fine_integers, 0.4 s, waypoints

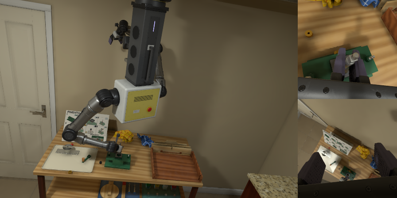R 450 -10 997, 58 5 -81, 14 -99 4, 94. L 75 46 178, 44 -69 -58, -84 -54 0, 11. Base. Camera -1129 753 1315, 72 -55 -42, -54 -82 16
45022,-958,99705,-29816,-2253,-9584,9400,7535,4602,17789,21521,-11793,11173,1147,0,0,0

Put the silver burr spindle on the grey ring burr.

45022,-949,99742,-29815,-2252,-9588,9400,7555,4683,17519,21571,-11751,11206,100,3,2,0
